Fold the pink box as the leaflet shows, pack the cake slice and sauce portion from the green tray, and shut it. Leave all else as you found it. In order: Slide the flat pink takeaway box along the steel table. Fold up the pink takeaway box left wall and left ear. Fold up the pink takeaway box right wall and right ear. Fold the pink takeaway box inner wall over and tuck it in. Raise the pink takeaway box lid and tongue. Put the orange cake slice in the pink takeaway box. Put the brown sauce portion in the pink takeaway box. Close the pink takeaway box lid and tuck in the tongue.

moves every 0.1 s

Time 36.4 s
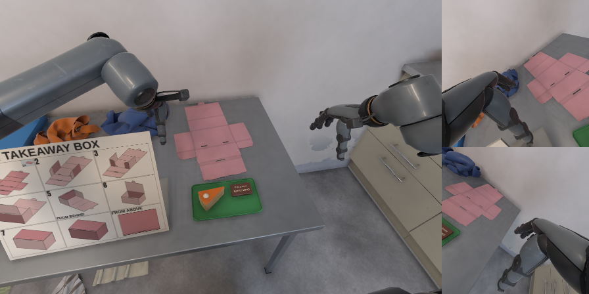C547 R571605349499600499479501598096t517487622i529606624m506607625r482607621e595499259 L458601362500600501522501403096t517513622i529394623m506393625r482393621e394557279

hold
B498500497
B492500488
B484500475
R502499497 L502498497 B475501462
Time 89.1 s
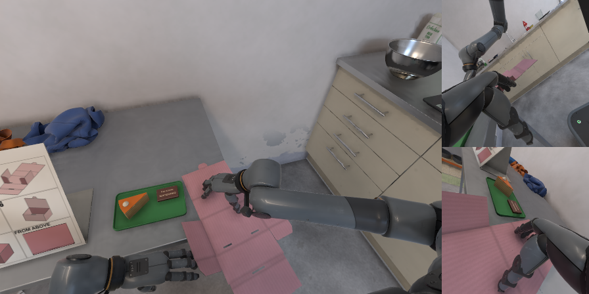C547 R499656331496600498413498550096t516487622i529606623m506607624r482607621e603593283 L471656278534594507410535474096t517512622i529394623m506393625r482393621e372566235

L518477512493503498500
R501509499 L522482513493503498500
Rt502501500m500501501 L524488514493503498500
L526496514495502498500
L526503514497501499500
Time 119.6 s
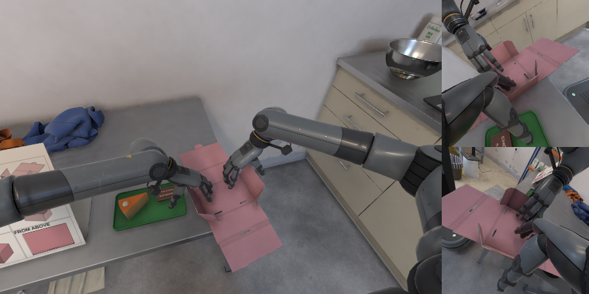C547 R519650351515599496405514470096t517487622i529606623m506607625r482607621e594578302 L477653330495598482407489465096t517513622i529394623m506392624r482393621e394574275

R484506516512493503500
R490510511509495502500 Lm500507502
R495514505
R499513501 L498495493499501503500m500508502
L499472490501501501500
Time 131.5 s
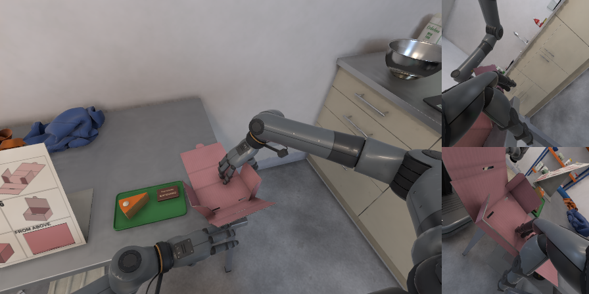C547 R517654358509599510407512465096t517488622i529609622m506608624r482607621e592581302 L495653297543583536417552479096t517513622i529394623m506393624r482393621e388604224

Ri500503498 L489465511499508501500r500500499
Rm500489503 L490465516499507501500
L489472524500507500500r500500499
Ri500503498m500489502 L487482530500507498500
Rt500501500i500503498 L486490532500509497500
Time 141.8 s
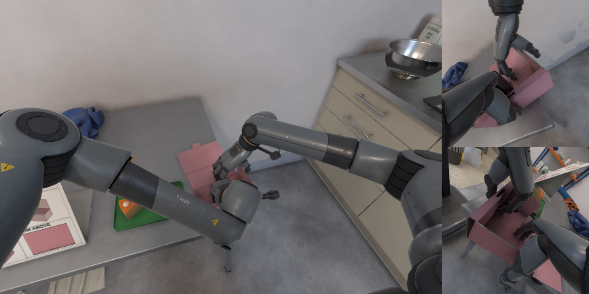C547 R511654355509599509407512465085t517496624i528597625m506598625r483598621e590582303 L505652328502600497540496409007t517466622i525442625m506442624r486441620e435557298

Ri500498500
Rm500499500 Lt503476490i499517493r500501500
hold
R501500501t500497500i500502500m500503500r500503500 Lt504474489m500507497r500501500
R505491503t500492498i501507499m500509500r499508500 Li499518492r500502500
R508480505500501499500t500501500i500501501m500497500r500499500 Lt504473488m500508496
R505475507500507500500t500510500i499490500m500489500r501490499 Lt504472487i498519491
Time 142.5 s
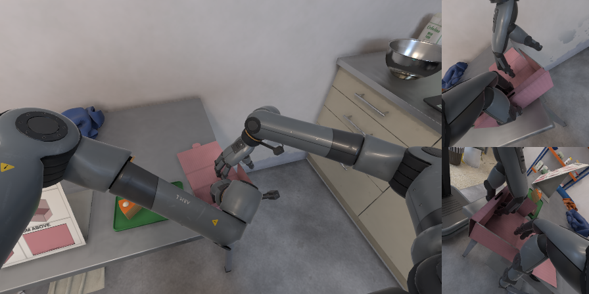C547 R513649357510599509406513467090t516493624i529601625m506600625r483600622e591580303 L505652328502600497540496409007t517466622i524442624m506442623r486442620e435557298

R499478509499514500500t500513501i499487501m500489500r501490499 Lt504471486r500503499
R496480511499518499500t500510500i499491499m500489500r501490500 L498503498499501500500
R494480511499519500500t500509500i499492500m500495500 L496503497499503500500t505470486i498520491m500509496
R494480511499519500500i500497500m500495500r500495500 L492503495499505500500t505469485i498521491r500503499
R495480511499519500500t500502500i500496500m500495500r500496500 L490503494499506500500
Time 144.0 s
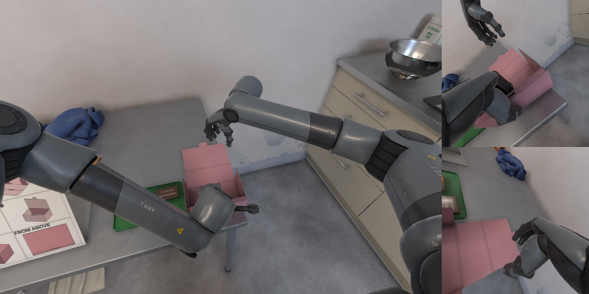C547 R498632378511599489424515564055t517511624i527583625m506583624r484584621e581577310 L496652324501600496519496402007t517465622i524442624m506442623r487443620e424552296

R485502518500519499500
R485502517500519499500
R484502517499519500500 Lm500510495r500503499
R484503518499519500500
R484502518500518500500
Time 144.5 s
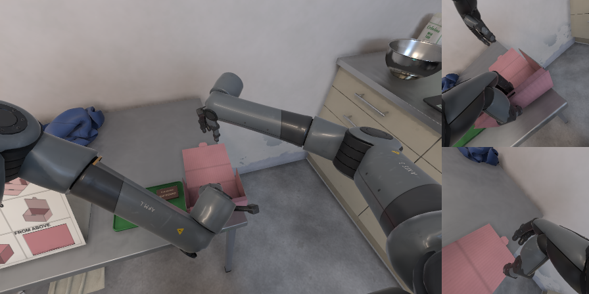C547 R489633387507598484451518586055t517511624i527583625m506583624r484583621e568579314 L496652324501600496519496402007t517465622i524442624m506442623r487443620e424552296

R484502517500518499500
R485503515500519499500
R486507514499518500500
R486520511496513499500
R485533508494507498500
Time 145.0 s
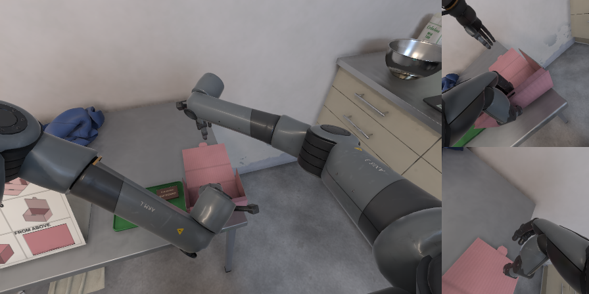C547 R481639394503597477479523595055t517511624i527583625m506583624r484583621e550579317 L496652324501600496519496402007t517465622i524442624m506442623r487443620e424552296

R490527504495503498500
R496511501
hold
hold
hold
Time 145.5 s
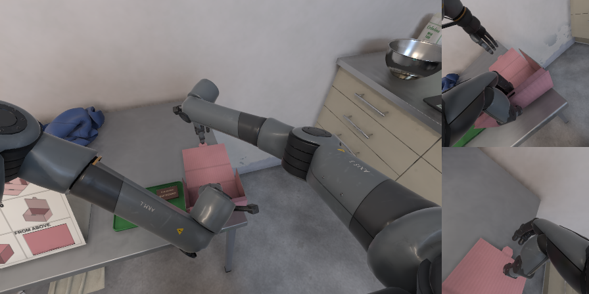C547 R479644395504597475480526595055t517511624i527583625m506583624r484583621e542580316 L496653324501600496519496402007t517466622i524442624m506442623r487443620e424552296

hold
R499502500 L500503497504500501500
R499503499 L500503495509500502500
R499503498499499500500 L500503494510500503500
R498503498 L501503494511500503500
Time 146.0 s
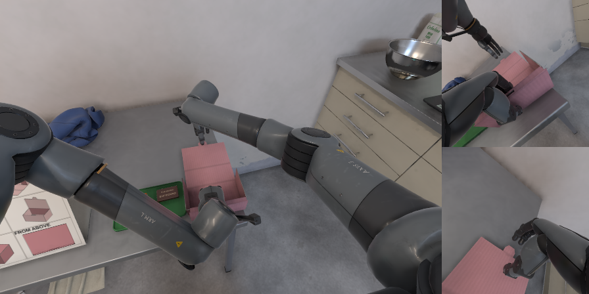C547 R479645394504596474480526594055t517511624i527583625m506583624r484583621e542580315 L496652323498600509519509402006t517465622i524442625m506442623r486443620e426554296

R498503498 L501503494511500503500t505470486m500510494r500504498e514507503
R498503496 L501503494510500502500
R501501493499499500500e509500501 L501503496506500502500
R503500489e515501501 L500503497502500501500
R504500487500500500500e518503500
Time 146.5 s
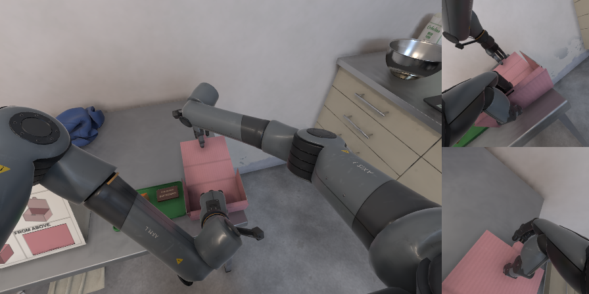C547 R479646390505596473479527594055t517511624i527583625m506583624r484583621e545581316 L497652322496598521519522404006t517465622i524442625m506442623r486443620e430556297

R503501487501500500500 L500503499499500500500
R502506492506500501500 L499503501495500499500
R501514498511500502500 L499502502490500498500
R500518500514500503500 L499503503488500498500
R500518499515500504500 L499503504488500498500
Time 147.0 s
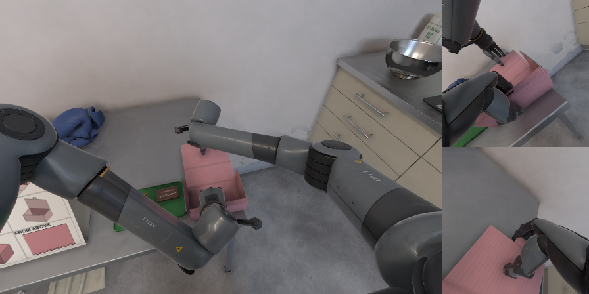C547 R480652389502600490478510597056t517511624i527583625m506583624r484583621e554586313 L496652323498600509519509402006t517465622i524442625m506442623r486443620e427554297

R501516498514500504500 L499503503487500498500
R501514497513500504500 L499503503488500498500
R500509497510500503500 L499502502493500498500e496495499
R500504497506500501500m500499500 L499502500497500499500
R501502495505500501500
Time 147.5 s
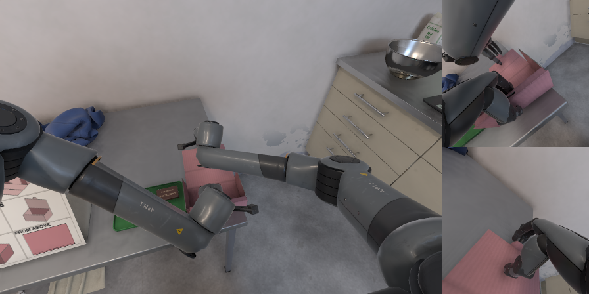C547 R480655388497600508478491597055t516512624i527583625m506584625r484583621e560593309 L496653324501600496519496402007t517466622i524442625m506443622r487443620e424552296

R502502493505500501500t501498500
R502502491504500501500m500498500
R502503490t501495500
R503504490499500499500
R502504491496500498500t500494500
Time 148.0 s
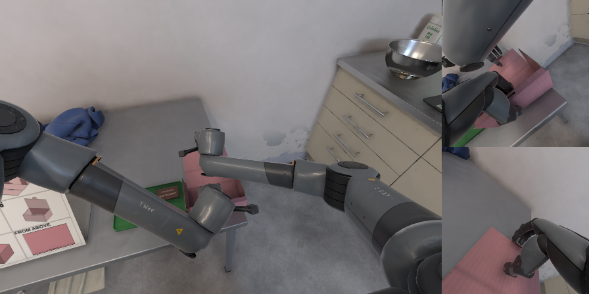C547 R481655384496599512478488597053t518514623i527583625m506584625r484583621e565595307 L496652324501600496519496402007t517466622i524442625m506443622r487443620e424552296

R502505495493500498500t500493500m500497500
R501506498492500498500t499493500e496493506
R501505499494500499500
R501503499496500499500t499492500i500502500m500501500r500502500
R501495499496500499500t499492500i500503500m500502500r500503500
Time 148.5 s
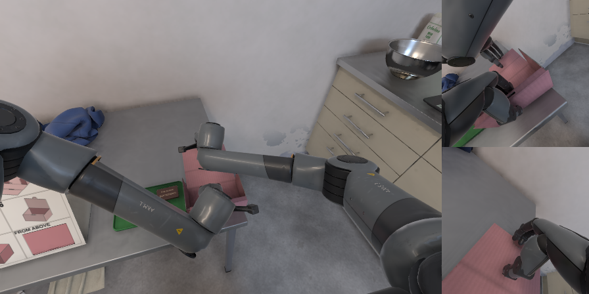C547 R481655382498600501478498597061t517506623i527584625m506584625r484584621e564592309 L496652324501600496519496402007t517466622i524442624m506443622r487443620e424551296

R501486501495500499500t499493500
R506479509492500498500t500501500m500502500
R512478518489500497500t500504500
R517483524488500497500
R519491524487500497500
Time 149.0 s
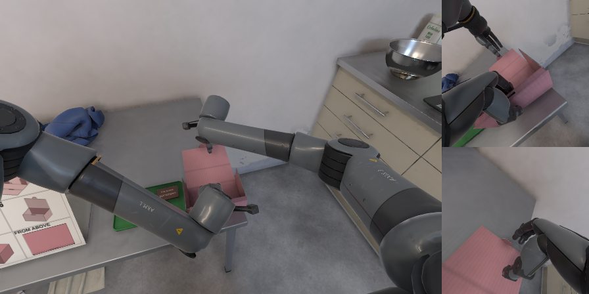C547 R487646389502599484478516596063t516507623i527586625m506586625r484586621e562585313 L496652324501600496519496402007t517466622i524442624m506443622r487443620e424551296

R521498518487500497500
R521502512488500497500
R514503505493500498500
hold
hold
Lt504470486
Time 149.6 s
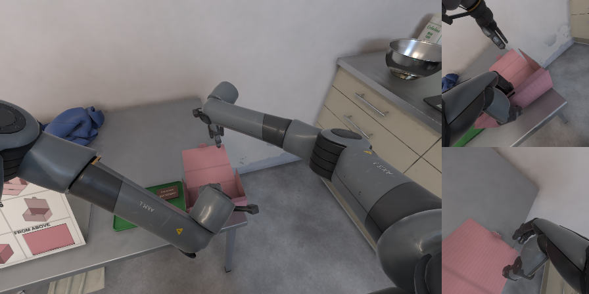C547 R494647392505595470479530593062t516507623i527586625m506586625r484586621e557581316 L496652324501600496519496402007t517466622i524442624m506443622r487443619e424551296

hold
hold
R499500501 L500503498504500502500
L500503496509500503500
R498500500 L500503495511500503500
L501503494511500503500
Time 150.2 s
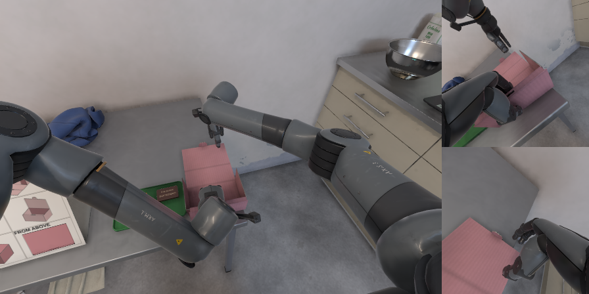C547 R494647392505595471479530593062t516507623i527586625m506586625r484586621e556581316 L496652323498600507519508402006t517465622i524442624m506443622r487443620e426553297

R499501500 L501503494511500503500
R499501499 L501503494510500502500e513508502
R501500493 L500503496506500502500
R503499487 L500503498502500501500
R504499483
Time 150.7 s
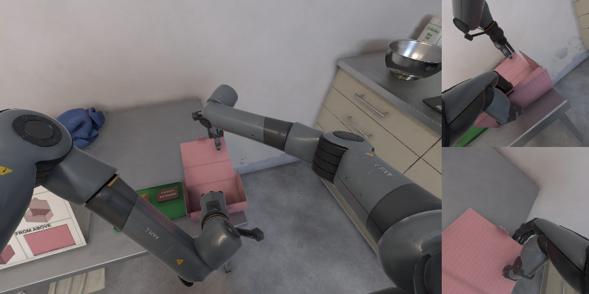C547 R494648389505595471479530593062t516507623i527586625m506586625r484586621e559582315 L497653322495598521519522404006t517465622i524442625m506443622r487443620e431557297

R505497483500499500500 L499503499499500500500t505471487
R506487486501495500500 L499503501495500499500
R507476487503490501500 L499503503490500498500
R507469486504486502500 L498503504487500498500
R509469484504485502500e532488495 L498503505486500498500
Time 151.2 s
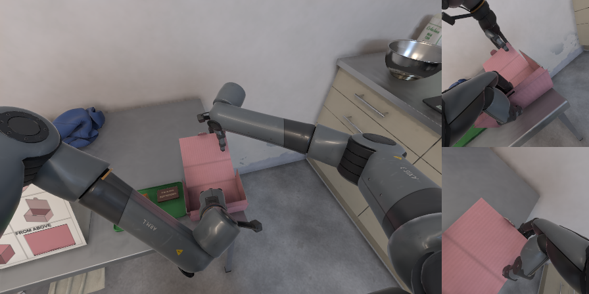C547 R497638382507597476466525591063t516507623i527587624m506586625r484586621e572581312 L497653323498599510519511402006t517466622i524443624m506443622r487443619e427555297

R509470482505484502500i500498500e533487493 L498503504487500498500e492492498
R510472479505484503500t500498500i500501500m500503500r500503500 L498503504490500498500e494494499
R514474474504484503500t500492500i501508500m500509500r499508500 L499503502494500498500e496497499
R517476470504484503500t500487500i501516500m500514500r499513500
R517478468504484503500i501514499
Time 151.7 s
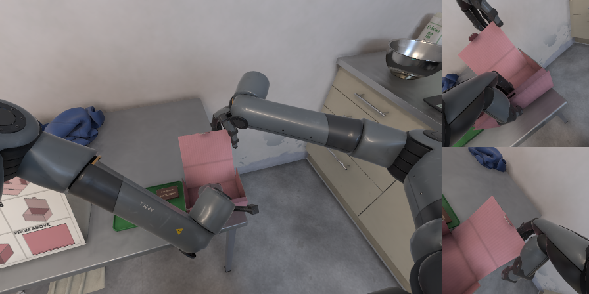C547 R504623369508599489440514579079t516500624i528596625m506594625r483594621e591573306 L496652324501600496519496402007t517466622i524443624m506443622r487444619e424551296

R516482468502484503500i501509499
R515485469500483502500
R514488468500482501500 L499503500
R513492467499482500500i500498501
R511497472499483500500i500497501
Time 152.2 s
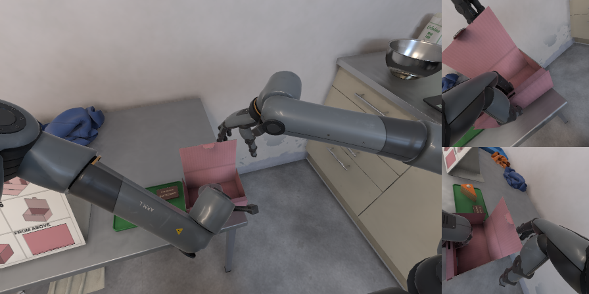C547 R512615351508600494418510556093t516494623i529606624m506600625r483600621e606565295 L496652324501600496519496402007t517466622i524443624m506443622r487444619e424551296

R505503501499483501500i500495501
R499510532500483502500
R495512548500483503500i500497501
R495513549500483503500i500498500
R494514547502483502500
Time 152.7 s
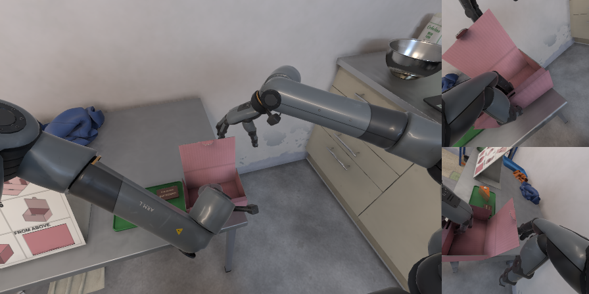C547 R512619365505600496404506527090t516494623i528600625m506600625r483600621e598569301 L496652324502600496519496402007t517466622i524443624m506443622r487444619e424551296

R493515545504483502500 Lt503476491i499515493m500506497r500502499
R493517544505484502500 L500503499t501492498i500505498m500502499r500501500
R493517544506484502500 L500503498t500501500i500499500m500499500r500499500
R493518542507484502500 Lt500501500i500499500m500499500r500498500
R493517539506485502500 L500500497t500501500i500498500m500498500r500498500
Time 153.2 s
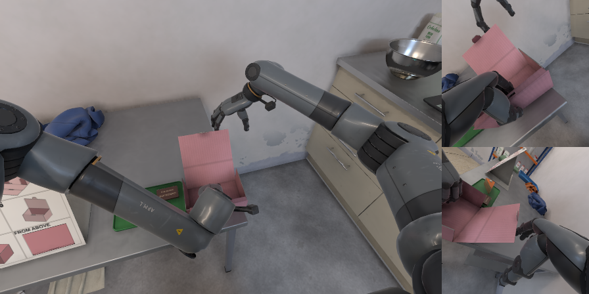C547 R508628388501600505400501497089t516494623i528599625m506600625r483600621e576575313 L496653323501600496519496402010t517469623i525441624m506442622r487443619e424551296

R496512524504490501500 L500480496t500502500i500498500m500498500r500497500
Ri500501500 L500457496i500498500m500497500e491470496
L494446495500498501500t500508500i501490500m500491501r499490501e486462492
R502498499e503497500 L484448494500494501500t500503500i500495500m500494501r500495501e480464488
L467465499500491501500t500506500i501491500m500490502r499491501e471474483
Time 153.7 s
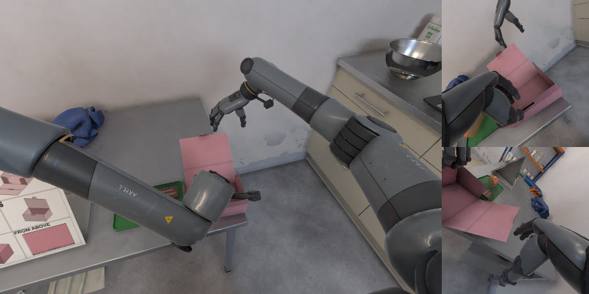C547 R507631395499600508401500488090t516494623i528600625m506600625r483600621e566574317 L493633321501600496523496403024t517474623i525434624m506434623r486435620e417538293

R499500502 L452484505501489501500t500509500i501490500m500488501r499488501e466484480
L444497507501489501500t500515500i501485500m500483501r499487501e464492477
L443500508501489501500t500518500i502483500m500482500r499486501e464495476
L444501508501489501500t500519500i502482500m500482500r499484500e466497474
L445502507501489501500i501487500r499484500e469497473
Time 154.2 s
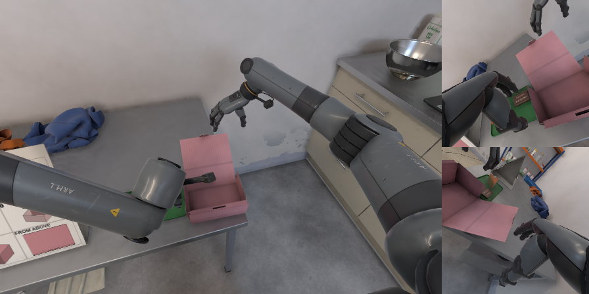C547 R507631395499600509401500488090t516494623i528600625m506600625r483600621e566573317 L465629325501600499542499409065t517494623i527413625m506411624r484416622e399533280

L445502508501488501500t500508500e472498472
L445500509501488500500i500497500e475497471
L444500509501489501500e477498471
L446500508501489501500e481498473
L466500505
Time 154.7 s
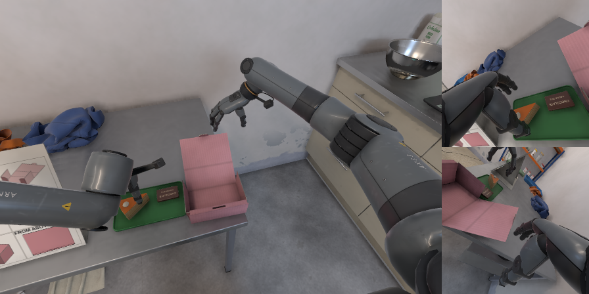C547 R507631395499600509401500488090t516494623i528600625m506600625r483600621e566573317 L435629330500600500560500420080t517502623i528405625m506405624r483405621e386532265

L487500502
L499499501500499501500
R501500500
hold
hold
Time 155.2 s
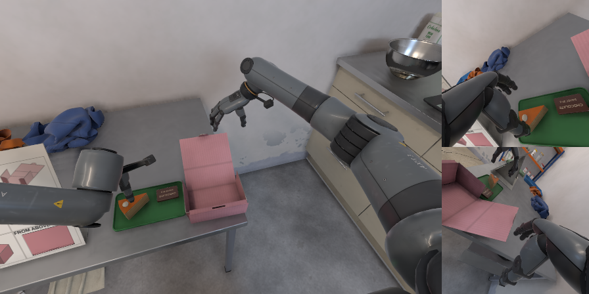C547 R507631395499600509401500488090t516494623i528600625m506600625r483600621e566573316 L432629330499600500562501422080t517502623i528405625m506405624r483405621e384532263

hold
L500500499
R500499499 L501500499
hold
hold
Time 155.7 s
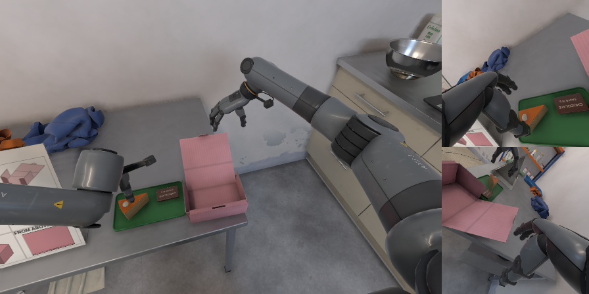C547 R507631395499600509401500488090t516494623i528600625m506600625r483600621e567573316 L432629330499600500562501422080t517502623i528405625m506405624r483405621e385532263

hold
L500519499
L500537498
L500541497e504522515
L500536498
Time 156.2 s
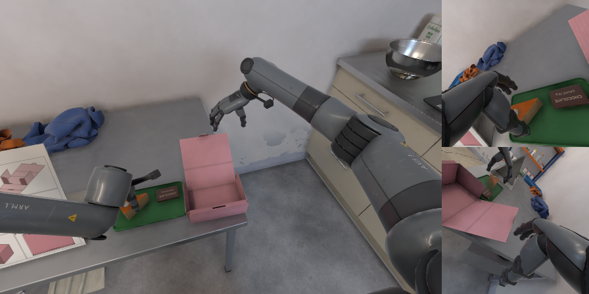C547 R507631395499600509401500488090t516494623i528600625m506600625r483600621e567573316 L432643329499600500562501421080t517502623i528405625m506405624r483405621e386539268

L500531498
L500525499e498525502
L500514500
hold
L500500500
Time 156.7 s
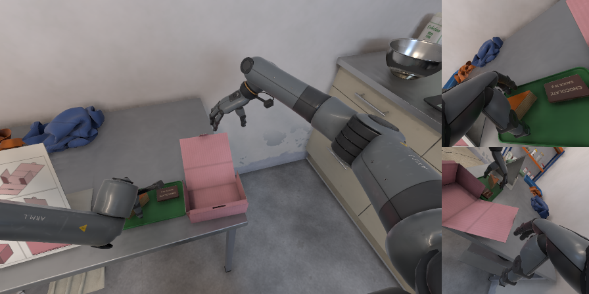C547 R507631395499600509401500488090t516494623i528600625m506600625r483600621e567573316 L432651329499600500562501421080t517502623i528405625m506405624r483405621e386547270

Lt500495500i500503500m500503500r500501500
Lt500490500i499509500m500509500r501507500
Lt500486500i499512500m500512500r501511500
Lt500487500i499512500m500512500r501511500
Lt500488500i499512500m500512500r501511499
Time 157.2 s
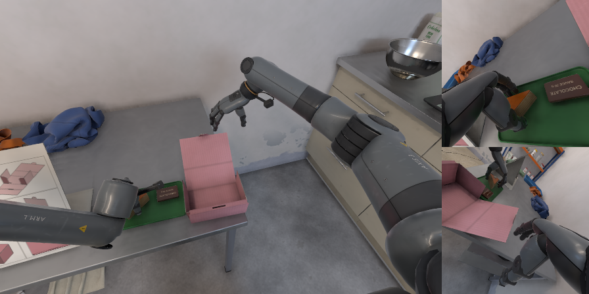C547 R507631395499600509401500488090t516494623i528600625m506600625r483600621e567573316 L432651329499600500562501421052t517487623i527419625m506418624r484417621e386547270

Lt500490500i499512500m500512500r501512499
Lt500491500i499512500m500512500r501512500
Lt500491500i499512500m500511500r501512500
Lt500502500i500503500m500502500r500500501
Lt500500499m500497500r500501500
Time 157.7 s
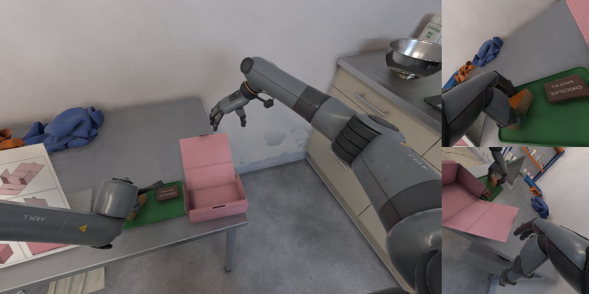C547 R507631395499600509401500488090t516494623i528600625m506600625r483600621e567573316 L432651329499600500562501421032t517480624i525432625m506431625r485429622e386547270

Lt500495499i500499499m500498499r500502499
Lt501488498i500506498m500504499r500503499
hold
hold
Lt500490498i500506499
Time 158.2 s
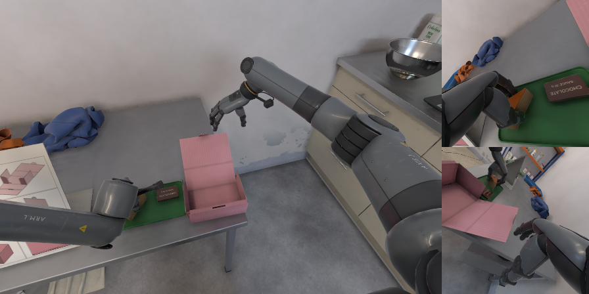C547 R507631395499600509401500488090t516494623i528600625m506600625r483600621e567573316 L432651329499600500562501422028t517477623i525433624m506431624r485430621e386547270

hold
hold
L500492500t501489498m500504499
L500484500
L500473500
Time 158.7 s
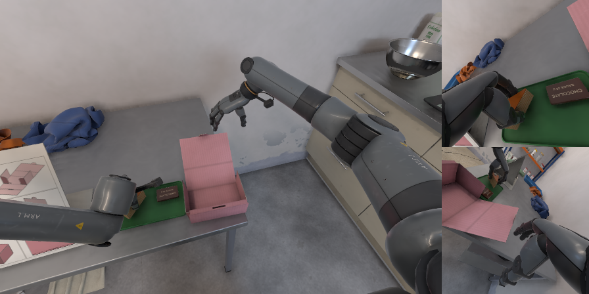C547 R507631395499600509401500488090t516494623i528600625m506600625r483600621e567573316 L432647329499600500562501421024t517474623i525435624m506432624r485430621e385545269

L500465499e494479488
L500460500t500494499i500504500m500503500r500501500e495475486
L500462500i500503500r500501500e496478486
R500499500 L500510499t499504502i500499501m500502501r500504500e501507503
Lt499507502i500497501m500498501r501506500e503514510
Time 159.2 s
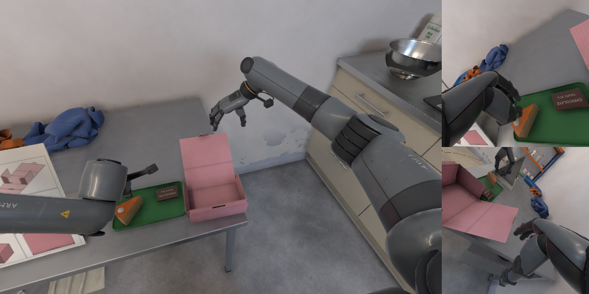C547 R507630395499600509401500488090t516494623i528600625m506600625r483600621e566573317 L432639329499600500562500422013t517467622i525439624m506437624r486433621e383538264

Lt500501501i500499500m500500501
Lt501493498i500504499m500502499
Lt501490498i500506499
L500500499500502500500t500494499i500503500m500501500r500499501
L499500499500509500500t499513504i501486504m500486503r499486503
